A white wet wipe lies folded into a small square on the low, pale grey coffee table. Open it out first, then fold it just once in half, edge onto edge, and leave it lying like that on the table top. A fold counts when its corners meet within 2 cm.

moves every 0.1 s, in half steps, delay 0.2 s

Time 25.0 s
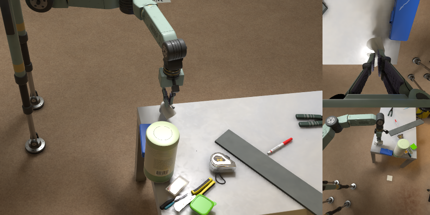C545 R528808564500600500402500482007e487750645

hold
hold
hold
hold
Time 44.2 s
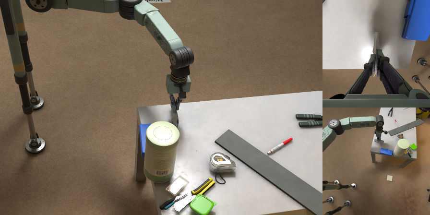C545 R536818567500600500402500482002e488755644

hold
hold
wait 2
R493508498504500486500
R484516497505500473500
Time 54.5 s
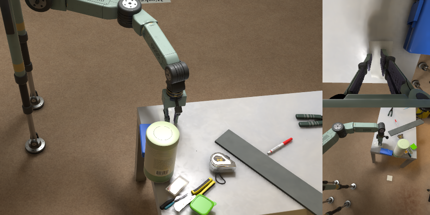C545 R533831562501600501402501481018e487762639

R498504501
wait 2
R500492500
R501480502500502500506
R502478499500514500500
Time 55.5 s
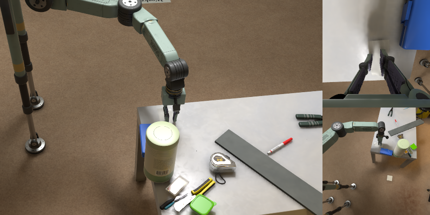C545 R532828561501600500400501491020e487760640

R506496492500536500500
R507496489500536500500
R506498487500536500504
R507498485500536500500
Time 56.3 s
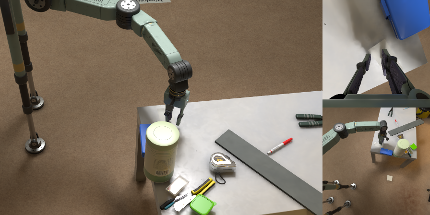C545 R535826557500600500411500545030e485760631

R503500497499506498500
R500500500
R500500500500500500500
R500502500
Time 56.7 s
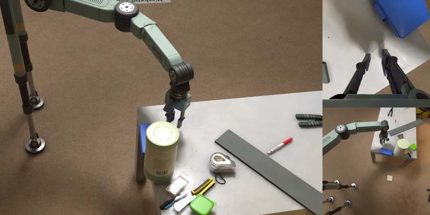C545 R536826555501600500417501556030e484760629

R498514501501500502500
R496526499
R496526499503500501500
R498516501
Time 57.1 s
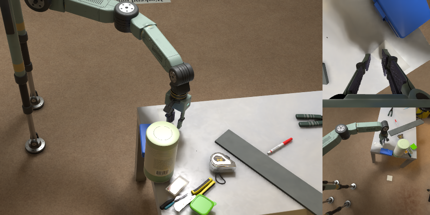C545 R536829555500600500417500556030e484761629

R500508500
R503506501
R501504502500500500497
R501504502500500500508
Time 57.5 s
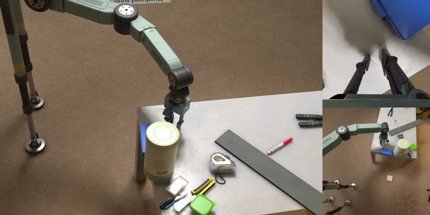C545 R536831555500600501417499556030e484762628

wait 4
R500504500500500500500
hold
hold
R502504499501500502500
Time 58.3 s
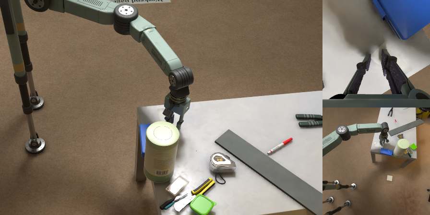C545 R536831555499600501417499556028e484762628

hold
R500506500501500502500
hold
hold
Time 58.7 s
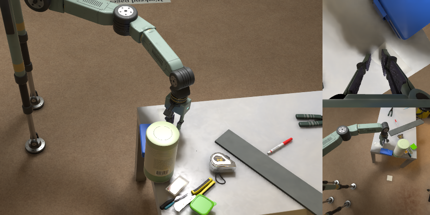C545 R536831555498600501417498556028e483763627

hold
R499506503
R497506503502500499493
R497506503
R495506504
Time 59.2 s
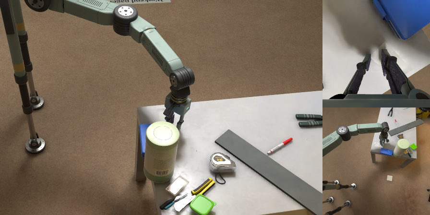C545 R536831555498600501417498556028e483763627

hold
hold
hold
hold
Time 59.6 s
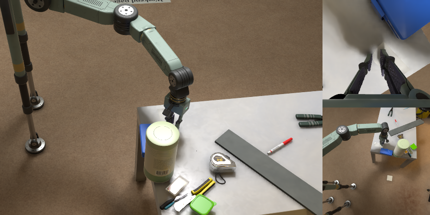C545 R535831556498600502417498556021e484762628

hold
R500492500500500500503
R502480499498498501500
R502480499497486499500
R501490502499472498500
R499500504501466497500
R498500505500464500500
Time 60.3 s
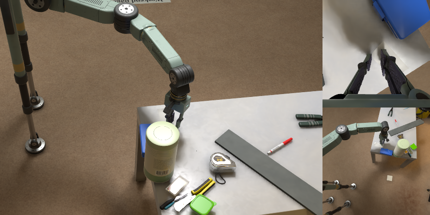C545 R535828555499600501413499550024e484761629

R496498508500464500500
R497498510499464498503
R496500512499464498500
R495500515500464500500
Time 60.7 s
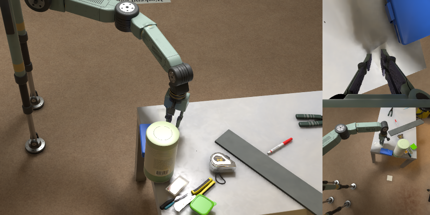C545 R535828557499600501403499526024e485760632

R493500517500464500500
R491500518499464498500
R490500520499466498500
R490500520500468500500
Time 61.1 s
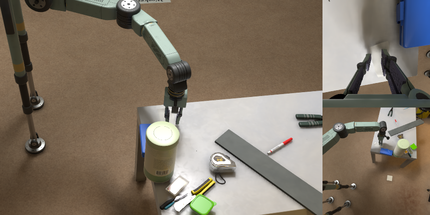C545 R534828559500600500400500503027e486760636

R494500513500480500500
hold
hold
hold
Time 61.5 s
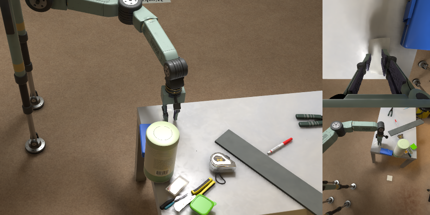C545 R532828563501600500402501481027e487760642

R502508499
R503516501
R503518501
R500512500
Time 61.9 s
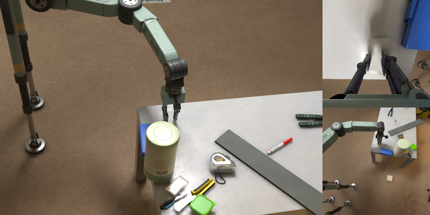C545 R532829563501600500402501481027e487760642

R500508500
R500506500
R500506500
hold
hold
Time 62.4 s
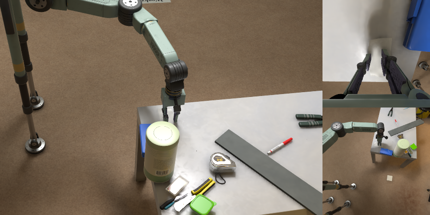C545 R532831563501600500402501481027e487761641

hold
R500506500501498502500
hold
R500506500500500500500
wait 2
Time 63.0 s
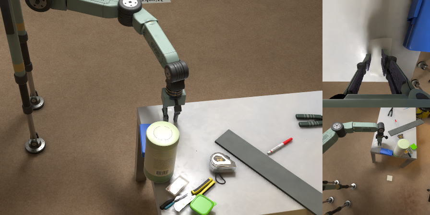C545 R533831563500600500402500481027e487762641

hold
R500506500500500500500
hold
hold
R500506500501500502500
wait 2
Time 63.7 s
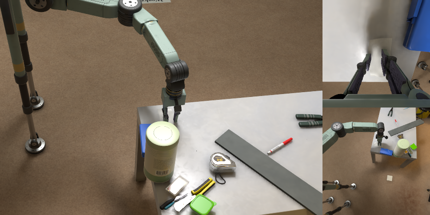C545 R533831563499600500402499481027e487762641

R494506500
R489506500500500500490
R487506498500500500490e501508508
R488506496501500502490e498512505
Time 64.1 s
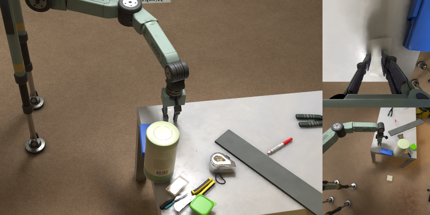C545 R532831563500600500402500481026e487762641

R491506499501500502490e500506500
R496504499500500500492e501502497
R498504501500500500493
hold
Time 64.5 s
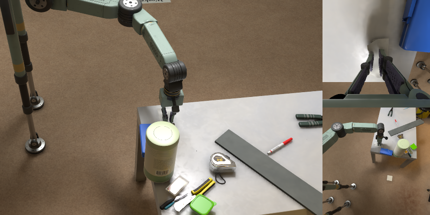C545 R530831563499600500402499481011e487763642

hold
R500502500500500500495
hold
hold
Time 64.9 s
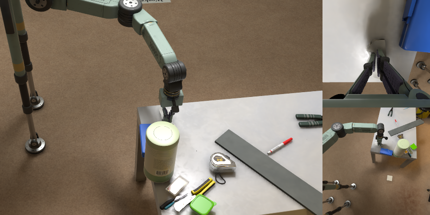C545 R530832563499600500402499481002e487763642

hold
hold
hold
R497494503
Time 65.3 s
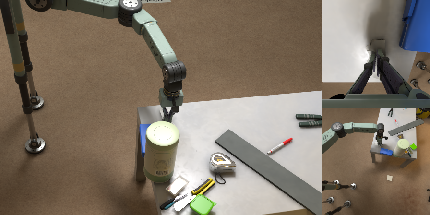C545 R530832563499600500402499481002e487763642

R496490506499500498514
R498490505
hold
hold
R500500500
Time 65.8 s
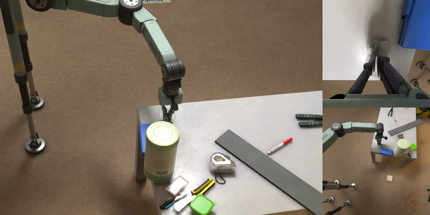C545 R529830564500600500402500481008e487762644

hold
R500498500
R500486500500502500500
R500472500500504500504
R500464500500506500500
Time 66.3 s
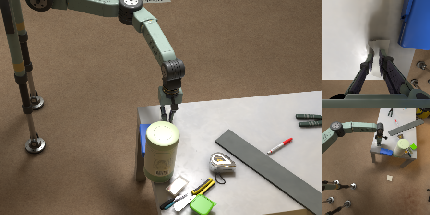C545 R529830564500600500402500481016e488762644

R500466500500508500508
R500476500500518500500
R501488497502528499505
R501496496502534499500
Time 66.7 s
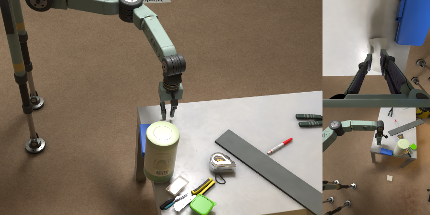C545 R529824564500600500401500485023e488759644

R502496493500536500505
R504496492500536500500
R503498490500538500505
R503498490500536500500
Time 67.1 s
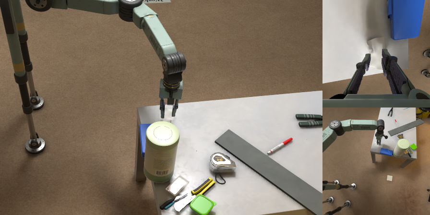C545 R530822563500600500400500507032e487758643

R505498490500536500505
R504498486500536500500
R504500486500534500500
R503500490500520500500
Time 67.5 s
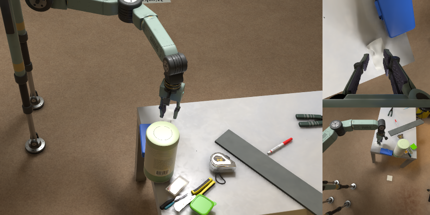C545 R530821561500600500406500534040e487757640

R501500497500506500500
hold
R500500500
R502500499500506500496
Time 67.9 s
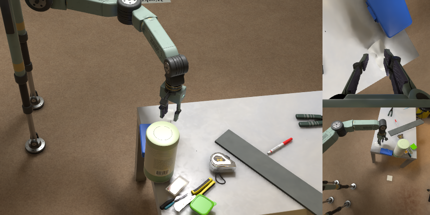C545 R531821559500600500413500548040e487757638

R500500500500534500500
R500500500500566500492
R500500500500582500500
R500502500500582500495
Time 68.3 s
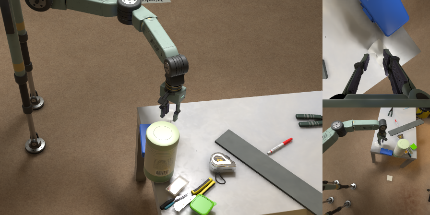C545 R531821559500600500422500562035e487757638

R504504505500566500500
R511506513500548500495
R515510520500540500500
R519514523500538500494
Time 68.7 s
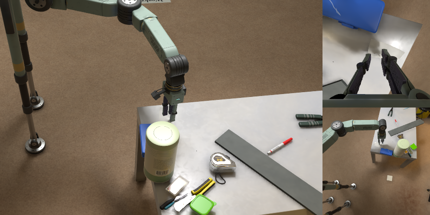C545 R532822560500600500467500595025e487758638

R517518524500538500500
R513522519500536500500
R505528509500524500500
R501532502
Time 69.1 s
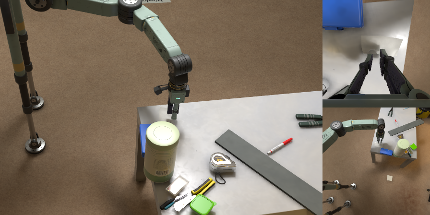C545 R535825564500600500491500600019e487759641

R497528499
R497520499
R497510499
R497508499
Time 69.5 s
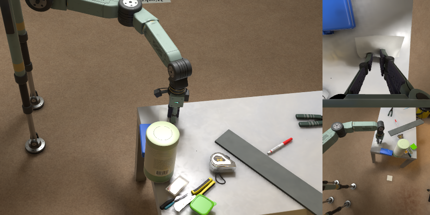C545 R535831565500600500498500600019e487762641

hold
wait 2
R499504498498500501508
R498504494
R499504490498500501516
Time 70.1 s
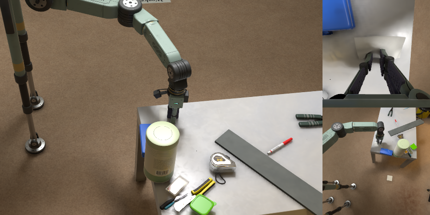C545 R535831565500600500498500600019e487762641

R499504490
R500506494
hold
hold
